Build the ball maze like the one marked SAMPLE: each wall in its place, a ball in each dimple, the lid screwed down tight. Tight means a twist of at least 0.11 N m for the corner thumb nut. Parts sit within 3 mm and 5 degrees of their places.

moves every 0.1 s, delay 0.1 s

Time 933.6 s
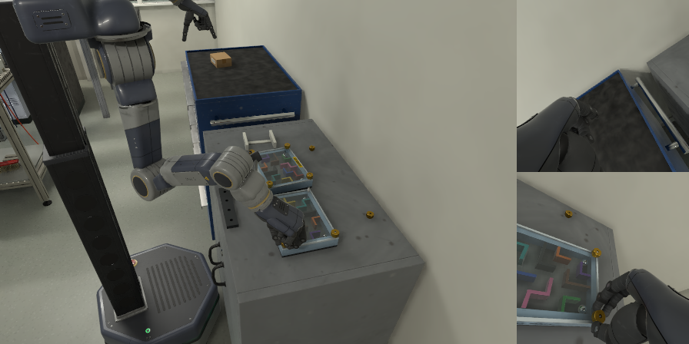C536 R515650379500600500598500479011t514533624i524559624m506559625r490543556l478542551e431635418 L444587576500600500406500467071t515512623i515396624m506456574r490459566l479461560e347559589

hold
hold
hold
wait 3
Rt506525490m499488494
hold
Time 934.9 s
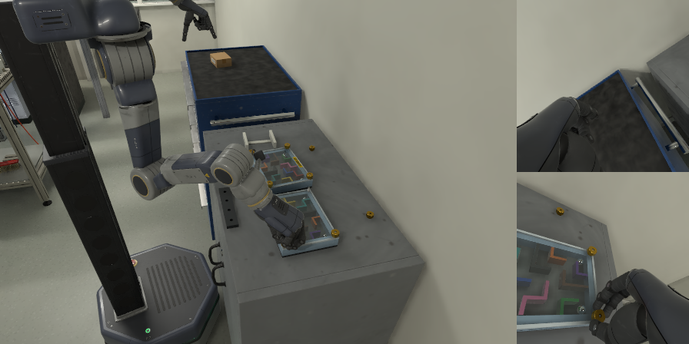C536 R515650379500600500596500473010t517534624i524560625m505559625r490543556l478542551e431635419 L444587576500600500406500467071t515512623i515396624m506456574r490459566l479461560e347559589

hold
hold
hold
Rt501523491
hold
hold
hold
hold
Rt500523490
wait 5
Rt499523491m501489495
hold
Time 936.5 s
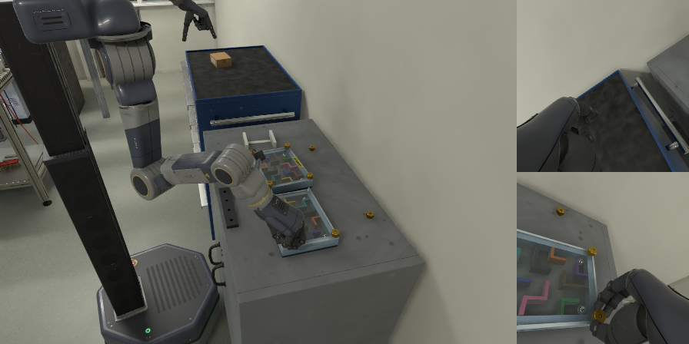C536 R515650379500600500596500473010t516534624i523560625m505559625r490543556l478542551e431635419 L444587576500600500406500467071t515512623i515396624m506456574r490459566l479461560e347559589

hold
hold
hold
hold
hold
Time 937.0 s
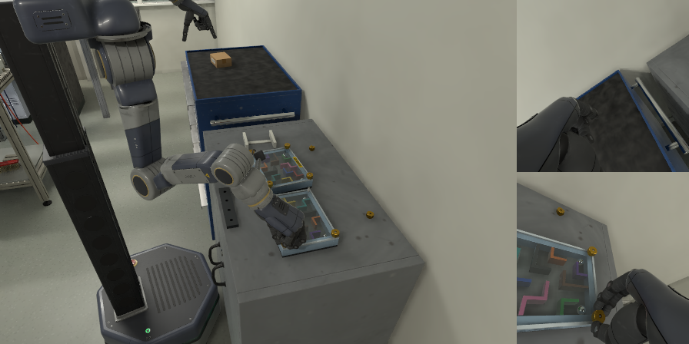C536 R515650379500600500596500474011t514533624i523560624m507559625r490543556l478542551e431635419 L444587576500600500406500467071t515512623i515396624m506456574r490459566l479461560e347559589

R499499499500504500500
R499499499500509500500t503524491i499490497
hold
R499499500500502500500
hold
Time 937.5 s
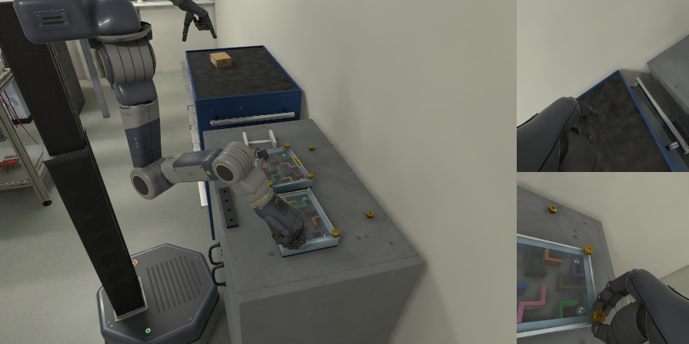C536 R515650379500600500594500466011t513533624i524559625m507560625r490543556l478542551e431635420 L444587576500600500406500467071t515512623i515396624m506456574r490459566l479461560e347559589

hold
hold
hold
Rt505524491m498487494
hold
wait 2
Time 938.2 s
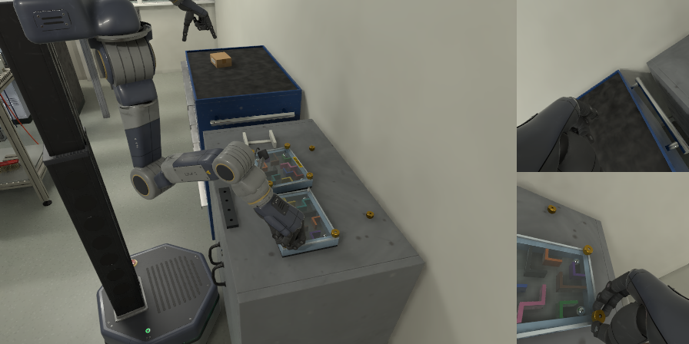C536 R515650379500600500594500466010t514534624i524559625m506559625r490543556l478542551e431635420 L444587576500600500406500467071t515512623i515396624m506456574r490459566l479461560e347559589

hold
hold
hold
hold
Rt504517495i498494498m500491496
hold
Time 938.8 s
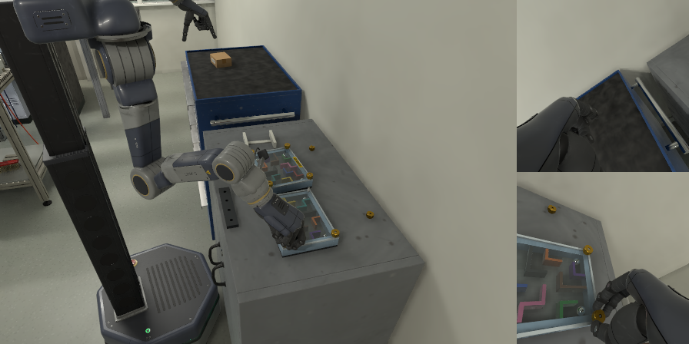C536 R515650379500600500594500466011t515534624i524560625m506559625r490543556l478542551e431635420 L444587576500600500406500467071t515512623i515396624m506456574r490459566l479461560e347559589

hold
R499500500500503500500
R499500500500508500500
R499499500500508500500
Rt502518493i499492497
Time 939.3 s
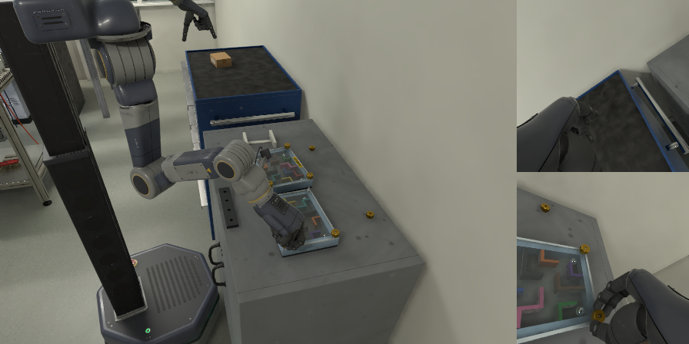C536 R515650379500600500591500459011t516533625i523560625m506559625r490543556l478542551e430635421 L444587576500600500406500467071t515512623i515396624m506456574r490459566l479461560e347559589

hold
Rt502519493i498491497m500490495
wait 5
Rt501520493
hold
Ri499490497
Rm499489495
Rt502521492
hold
hold
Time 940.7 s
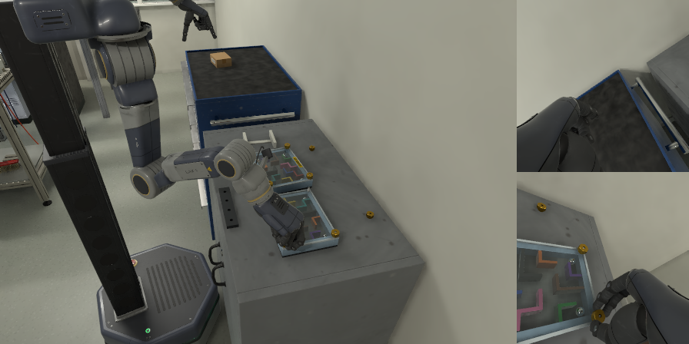C536 R515650379500600500591500458011t516534624i524560625m506559625r490543556l478542551e430635421 L444587576500600500406500467071t515512623i515396624m506456574r490459566l479461560e347559589

hold
hold
Rt501516494i498493497m500491496
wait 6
Rt501518494i498492497
hold
Rt501519493i499491497m500490495
Ri499491497
Rt502520493
Ri498491497
Rt502521493m499489495
Rt502527489i498487495m499486493
Rt503529488i498486495m499485493
Rt503529487
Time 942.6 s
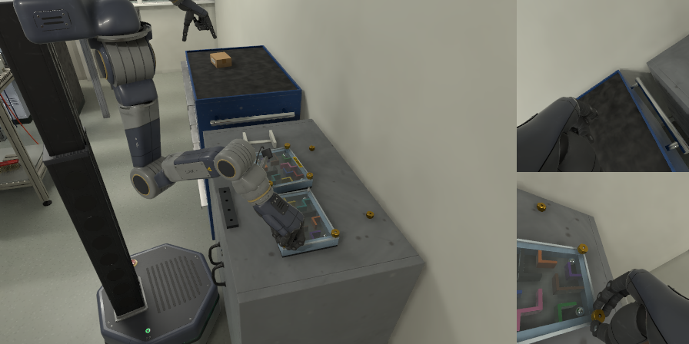C536 R515650379500600500591500457011t516534624i524560625m507559625r490543556l478542551e430635421 L444587576500600500406500467071t515512623i515396624m506456574r490459566l479461560e347559589

Rt503530487i497486495m498485492
Rm498484492
hold
Rt503529488m500485493
Rt502521492i498490497m500488495
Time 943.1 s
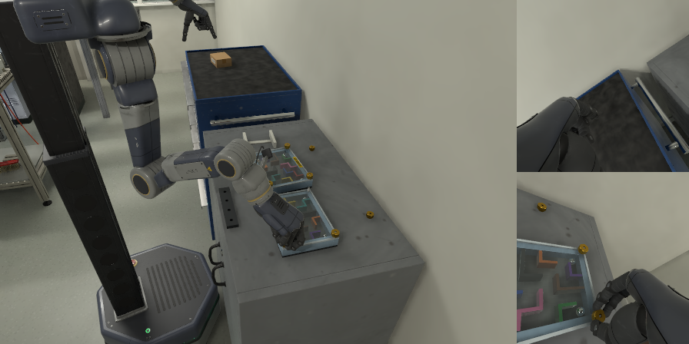C536 R515650379500600500591500458010t516534624i524560625m506559625r490543556l478542551e430635421 L444587576500600500406500467071t515512623i515396624m506456574r490459566l479461560e347559589

hold
hold
Ri497490496
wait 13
R500500500500506500500
R499500500500511500500
R499500500500508500500
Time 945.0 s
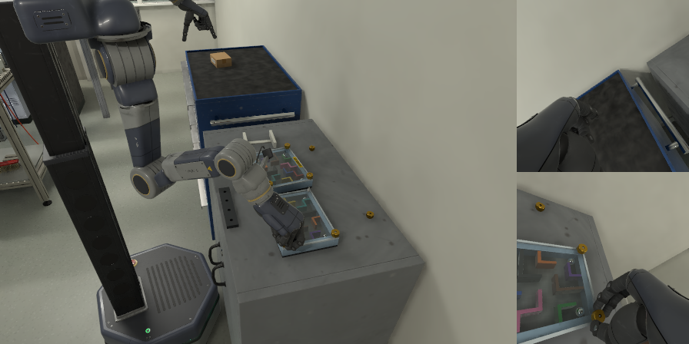C536 R515650379500600500589500454011t516534624i523560625m506559625r490543556l478542551e430635421 L444587576500600500406500467071t515512623i515396624m506456574r490459566l479461560e347559589

Rt501523491i498489496m500488494
Rt502525490i498488495m500487493
hold
Rt502526489i498487495m499486493
Rt502527489
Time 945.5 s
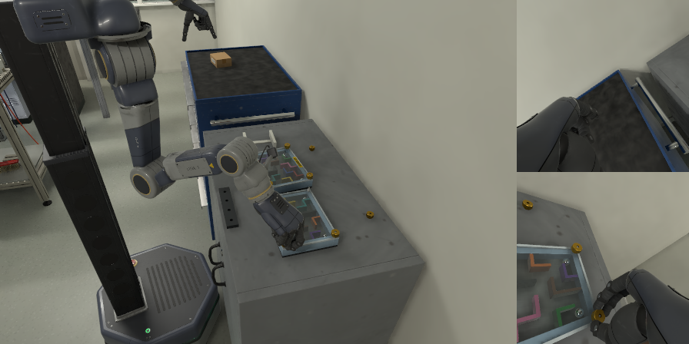C536 R515650379500600500585500448011t515534624i524560625m507559625r490543556l478542551e430635421 L444587576500600500406500467071t515512623i515396624m506456574r490459566l479461560e347559589

hold
Rt502528488m499485492
Ri497486495
Rt503530487m499484492
Rt503530486i497485494m498484492
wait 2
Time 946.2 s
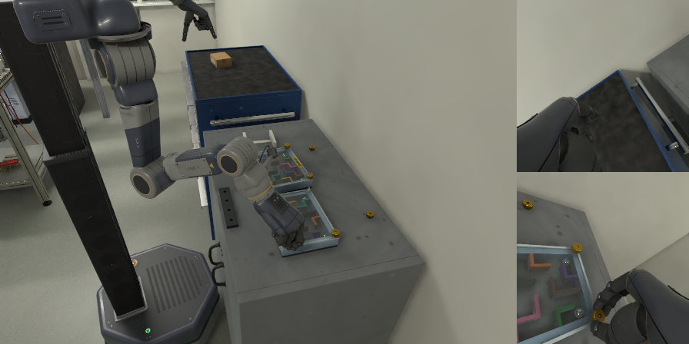C536 R515650379500600500586500448010t515534624i524560625m506559625r490543556l478542551e430635421 L444587576500600500406500467071t515512623i515396624m506456574r490459566l479461560e347559589

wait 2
Rt502523491i498489496m500487494
Rt502520492i498490496m500488494
hold
Rt502521492
hold
R499499499500504500500
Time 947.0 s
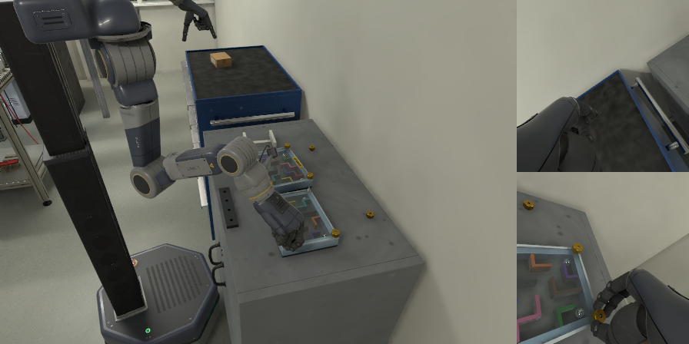C536 R515650380500600500586500448010t515534624i524560625m505559625r490543556l478542551e430635421 L444587576500600500406500467071t515512623i515396624m506456574r490459566l479461560e347559589

R499500499500510500500
R499500499500509500500
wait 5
R498500498
hold
Rt502522492i498489496
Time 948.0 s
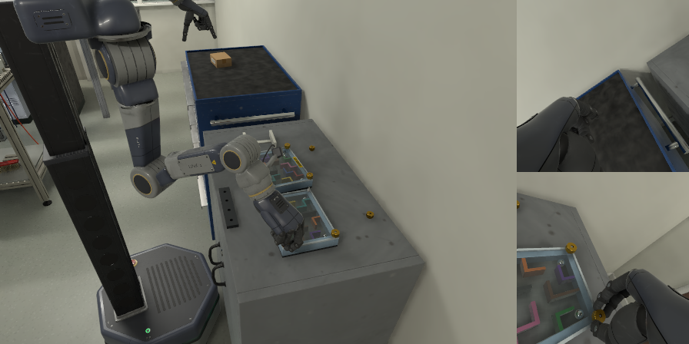C536 R515650379500600500580500440010t515534624i524560625m506559625r490543556l478542551e430635422 L444587576500600500406500467071t515512623i515396624m506456574r490459566l479461560e347559589

Rt502525490i498487495m501487494
Rt502528488i497486495m500485493
Rt503530487i497485494m500485492
hold
hold
R499500499
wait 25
R499500499500506500500
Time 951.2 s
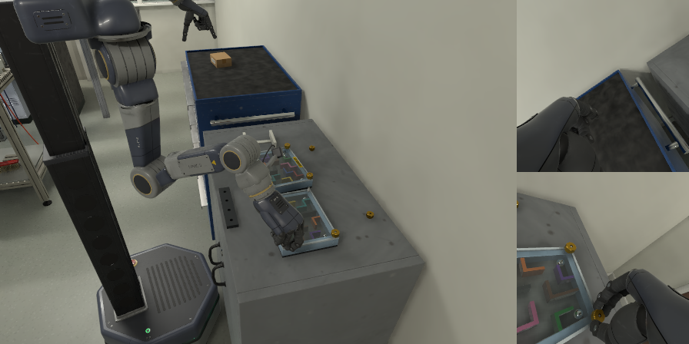C536 R515650379500600500580500440010t516534624i524560625m507559625r490543556l478542551e430635422 L444587576500600500406500467071t515512623i515396624m506456574r490459566l479461560e347559589

R499500499500511500500
R499500499500508500500
hold
hold
hold
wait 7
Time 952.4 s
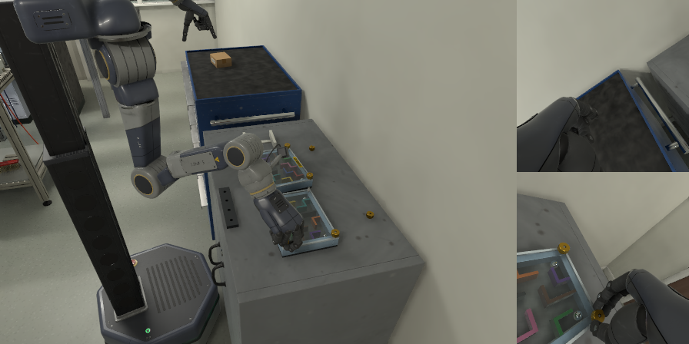C536 R515650379500600500573500432010t516534624i524560625m507559625r490543556l478542551e431635421 L444587576500600500406500467071t515512623i515396624m506456574r490459566l479461560e347559589

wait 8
R499500499500506500500
R499500499500511500500
R499500499500508500500
hold
hold
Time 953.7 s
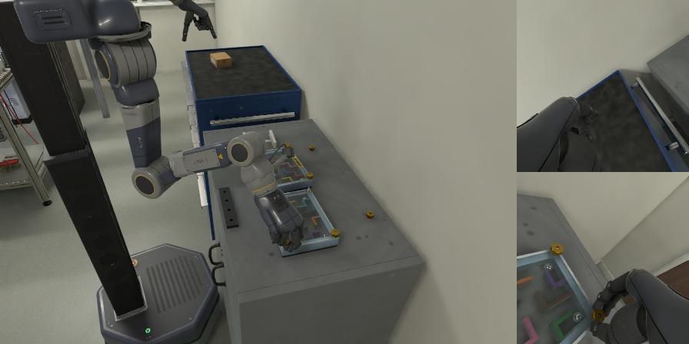C536 R515650379500600500565500424010t516534624i524560625m508559625r490543556l478542551e431635421 L444587576500600500406500467071t515512623i515396624m506456574r490459566l479461560e347559589

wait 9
Rt502531486i498486495m498485493
hold
hold
hold
hold
hold
hold
R499500499500506500500
R499500499500511500500
R500500498500508500500
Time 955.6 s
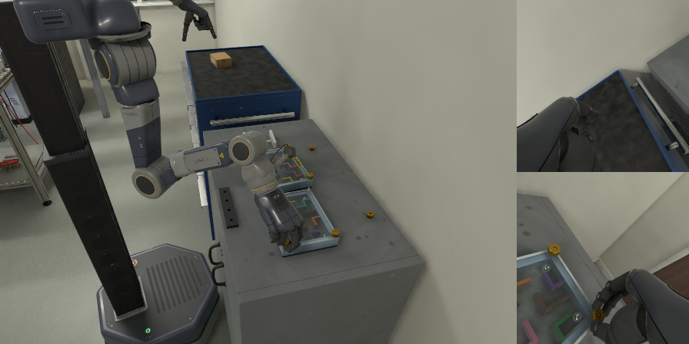C536 R514650379500600500559500419010t515534624i525559625m507559625r490543556l478542551e432635420 L444587576500600500406500467071t515512623i515396624m506456574r490459566l479461560e347559589

hold
hold
R499500498
hold
Rt504531486
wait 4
Rt505531486m498484492
hold
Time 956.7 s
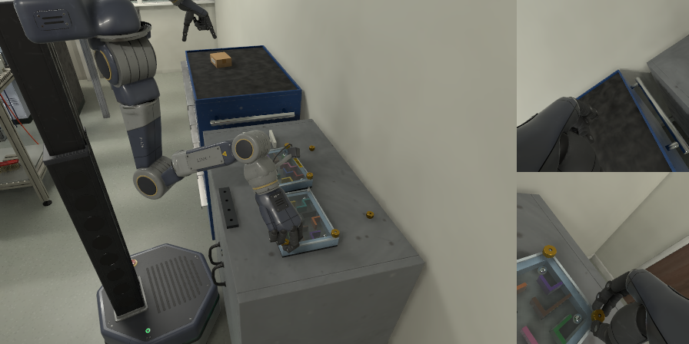C536 R515650379500600500557500418010t515534624i525559625m507559625r490543556l478542551e432635420 L444587576500600500406500467071t515512623i515396624m506456574r490459566l479461560e347559589

hold
hold
hold
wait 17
R499500498500506500500
R499500498500511500500
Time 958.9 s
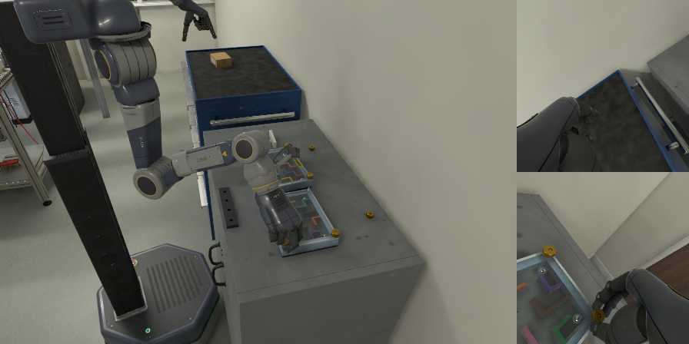C536 R515650379500600500557500418010t516534624i525559625m506559625r490543556l478542551e432635420 L444587576500600500406500467071t515512623i515396624m506456574r490459566l479461560e347559589

R499500498500508500500
hold
Rt505531486i496486494m499486493
hold
hold
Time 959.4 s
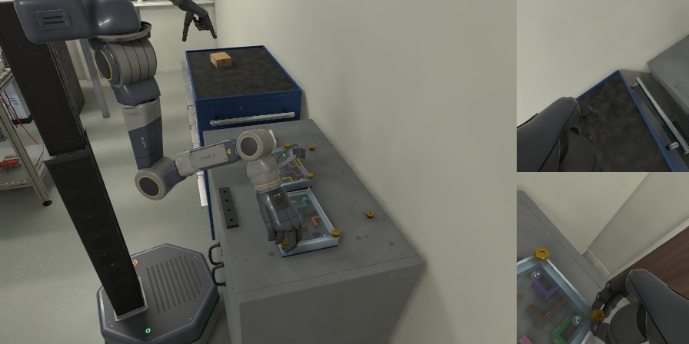C536 R515650379500600500548500412010t516534624i524559625m507558625r490543556l478542551e434635419 L444587576500600500406500467071t515512623i515396624m506456574r490459566l479461560e347559589

hold
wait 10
Rt502531486
hold
R499500498500502500500
R499500498500508500500e503499493
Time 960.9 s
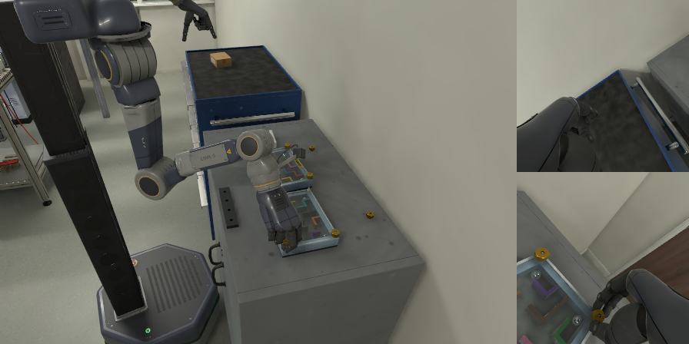C536 R515650379500600500548500412010t517534624i524560625m507558625r490543556l478542551e434635419 L444587576500600500406500467071t515512623i515396624m506456574r490459566l479461560e347559589

R499500498500510500500
R499500498500506500500
hold
hold
hold
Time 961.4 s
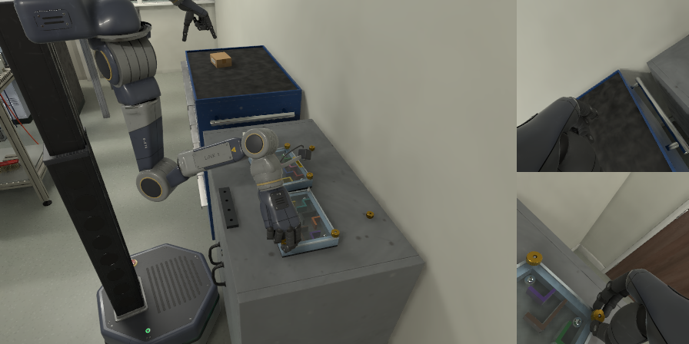C536 R515650379500600500539500408010t516534624i524559625m507558625r490543556l478542551e435634417 L444587576500600500406500467071t515512623i515396624m506456574r490459566l479461560e347559589

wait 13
R499500498500506500500
R499500499500511500500
R499500499500508500500
hold
hold
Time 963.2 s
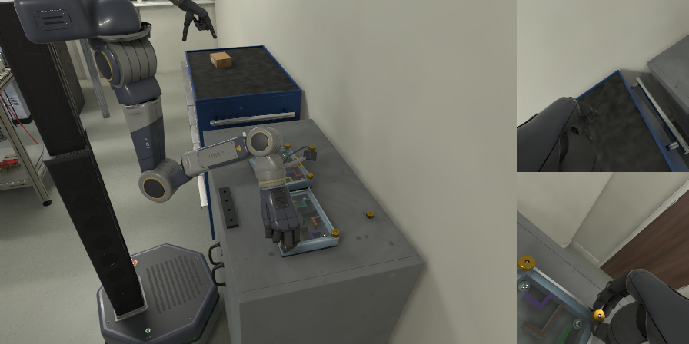C536 R515650379500600499529499404010t516534624i524559625m507558625r490543556l478542551e437634416 L444587576500600500406500467071t515512623i515396624m506456574r490459566l479461560e347559589

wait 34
Rt502531486
hold
hold
hold
hold
hold
hold
hold
hold
hold
hold
hold
hold
hold
hold
hold
hold
hold
hold
Rt502524491i498489496m499489495
Rt500508498i499496499m500496499
Rt500499500i500501500m500501500
Rt500498500i500502500m500502500
Rt500498500i500503500m500503500
Rt500497500i500504500m500504500
Rt500492499i500509500m500508500r500499502l500499503
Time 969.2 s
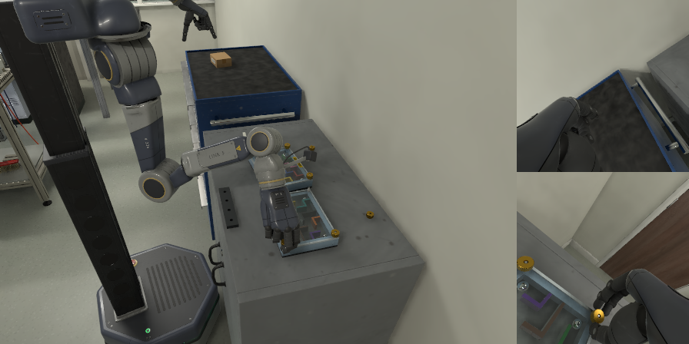C536 R514650379500600499529500404017t516530625i524562625m507561625r490543556l478542551e437634416 L444587576500600500406500467071t515512623i515396624m506456574r490459566l479461560e347559589

Rt500494500i500506501m500507500r500498506
Ri500503500r500499504l501498506
Rr500499503l501499503
Rr500500502
Rt500501500l500500502
Rr500500502
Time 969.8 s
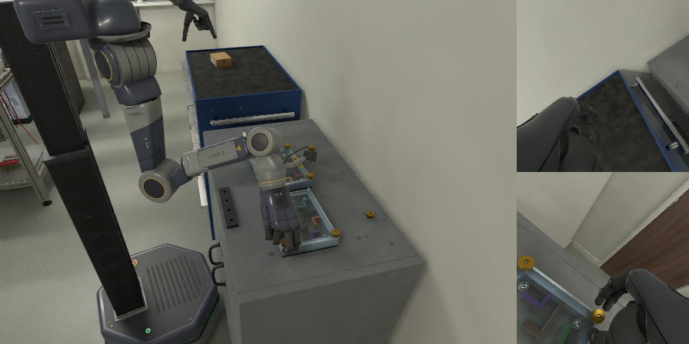C536 R514650379500600499529500404030t515524625i524569625m507569625r490541562l479540556e437634416 L444587576500600500406500467071t515512623i515396624m506456574r490459566l479461560e347559589

Rr500500502
Rr500500502l500500502
Rr500500502
hold
Rr500499501
Rr500499501
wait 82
R499496499
R499492499i500501501m500501500
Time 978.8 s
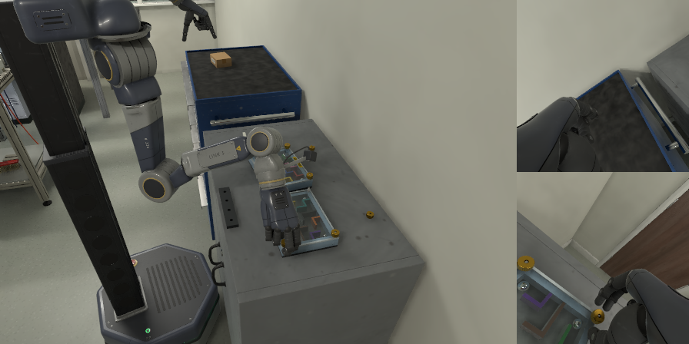C536 R514650379500600499529500404029t515524625i524569625m507569625r490540566l478539559e437634416 L444587576500600500406500467071t515512623i515396624m506456574r490459566l479461560e347559589

R500488499
R502485501501499500500
R512484507501495500500
R525486513500490500500t500499500
R533491517500486500500
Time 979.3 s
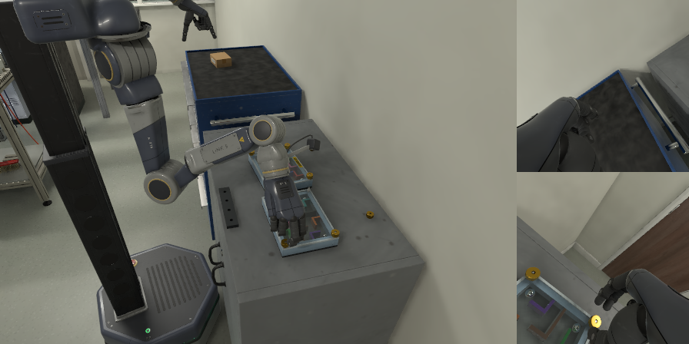C536 R520642382500600500536500407030t515524625i524570626m507570626r490540566l478539559e444632412 L444587576500600500406500467071t515512623i515396624m506456574r490459566l479461560e347559589

R536496519500485500500
R537498520500484499500
R538499520500483499500e520490490
R538500520500484499500
R538500520501484499500i500501500m500501500
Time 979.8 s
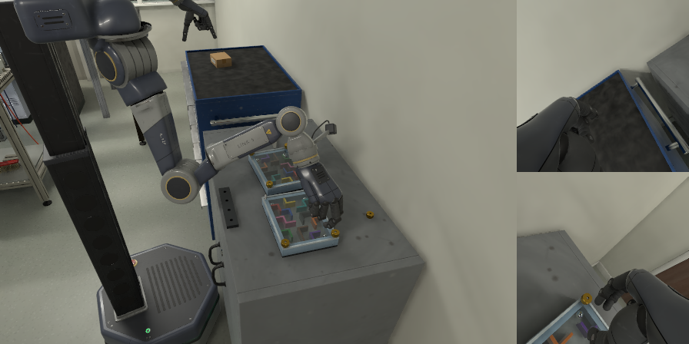C536 R539641392499600499560500420031t515524625i524570626m507570626r490540566l478539559e453628408 L444587576500600500406500467071t515512623i515396624m506456574r490459566l479461560e347559589

R538500523501483500500
R538500523500484500500
R537501523500484499500
R537502521500484499500t500499500
R537506520500484499500e522484498
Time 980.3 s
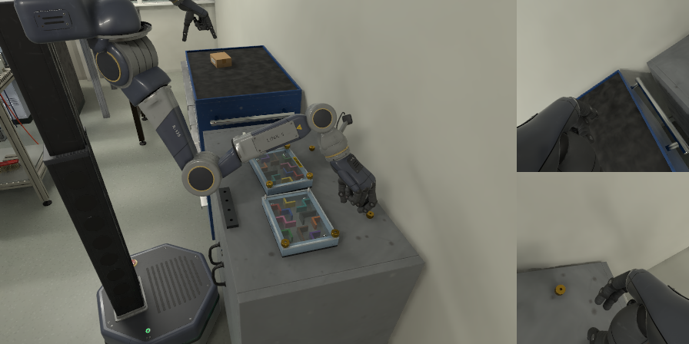C536 R561642405499600499582501442032t515524625i524571626m507571626r490540566l478539559e466621406 L445587576500600500406500467071t515512623i515396624m506456574r490459566l479461560e347559589

R534511518501485499500
R524517512501489499500
R514520506500493499500
R505513502
R500504500
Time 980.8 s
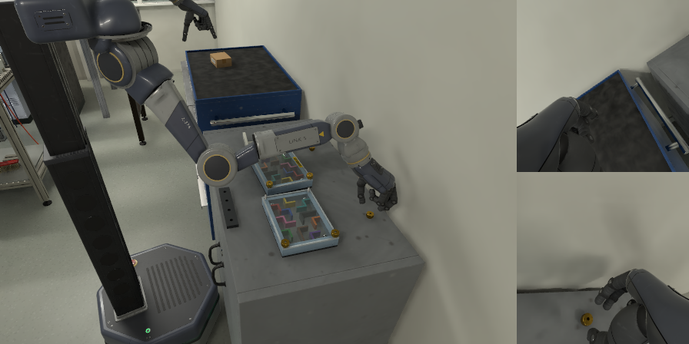C536 R575650412499600499592501461033t515523625i524571626m507571626r490540566l478539559e475615407 L445587576500600500406500467071t515512623i515396624m506456574r490459566l479461560e347559589

hold
hold
hold
hold
hold
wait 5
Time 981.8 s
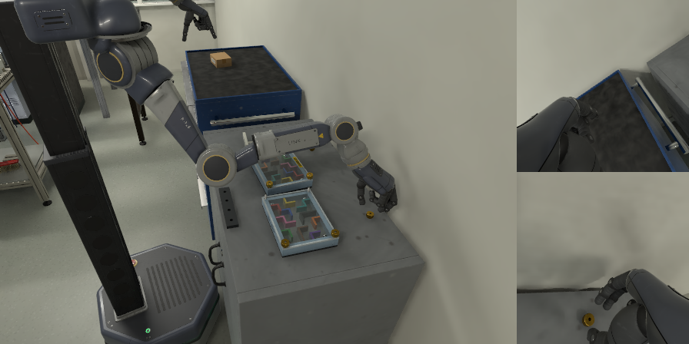C536 R575650412500600500592500461033t515523625i524571626m507571626r490540566l478539559e475615407 L444587576500600500406500467071t515512623i515396624m506456574r490459566l479461560e347559589

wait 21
R499506499
R499512499501500499500t500501500i500499500m500499500
R499514499
R499512499t500502500i500497500
R499510499m500498500
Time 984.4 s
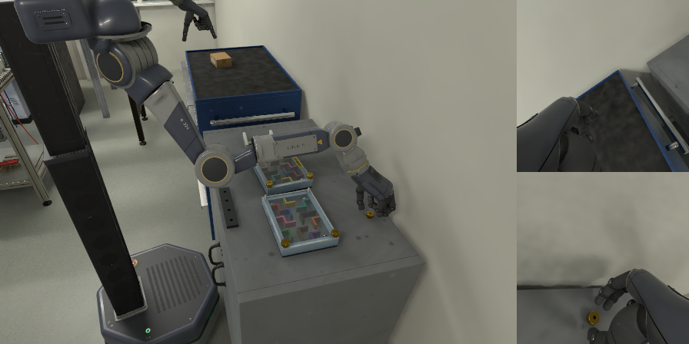C536 R575655412500600500592500460031t515524625i524570626m507570626r490540566l478539559e474616407 L444587576500600500406500467071t515512623i515396624m506456574r490459566l479461560e347559589

R499508499
R499505499
R499503500
hold
hold
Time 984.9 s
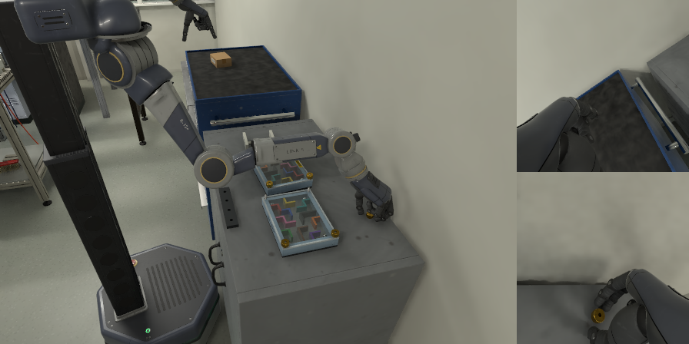C536 R575659411500600500592500461028t515525625i524568626m507568625r490540566l478539559e473617408 L444587576500600500406500467071t515512623i515396624m506456574r490459566l479461560e347559589

hold
hold
hold
R500498500
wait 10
Rt500505500i500493500m500494500
hold
Rt500505500i500492499m500494500
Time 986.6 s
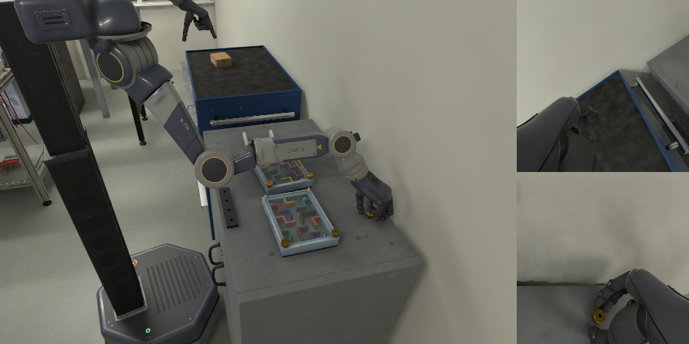C536 R575658412500600500592500461022t515527625i524564626m507565626r490540566l478539559e473617408 L444587576500600500406500467071t515512623i515396624m506456574r490459566l479461560e347559589

Rt500505500i500492499m500494500
Rt499505500m500494500
Rt499500500i499499500m500497500
Rt500507498i499498499m499498498
Rt502513496i498496498m499496497r500500497l501500498
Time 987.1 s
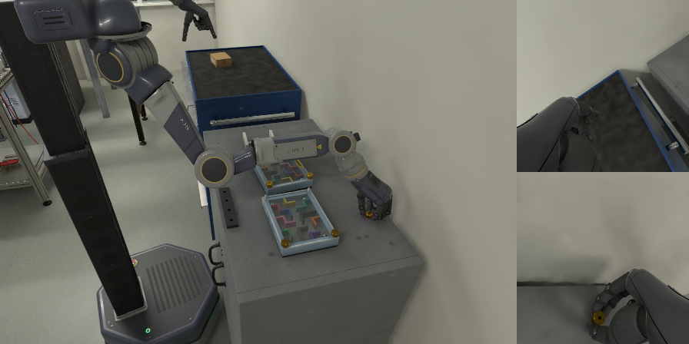C536 R575658412500600500592500461014t515529625i524558626m507560626r490540566l478539559e473617408 L444587576500600500406500467071t515512623i515396624m506456574r490459566l479461560e347559589

Rt502517494i499493497m499494496
Rt502515495m500493497r500500497l501500497
Rt501514496i499492498m500492497r500500497
Rr500500497l500500498
Ri498492497r500500497l500500498
